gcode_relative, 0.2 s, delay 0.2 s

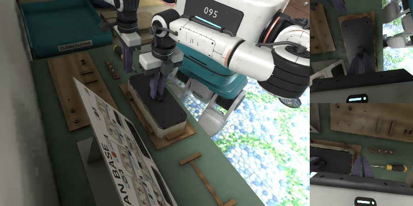R 333 -190 69, 0 0 -100, -33 -94 0, 8. L 356 -15 75, 0 0 -100, -94 33 0, 17. Base. Camera 765 289 583, -54 -40 -74, -67 74 9

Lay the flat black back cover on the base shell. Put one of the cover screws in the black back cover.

T1 G91 G1 X0.0 Y0.0 Z0.0 A0.0 B0.0 C0.0 S0.1
T2 G91 G1 X0.0 Y0.1 Z-3.2 A0.0 B0.0 C0.0 S0.0
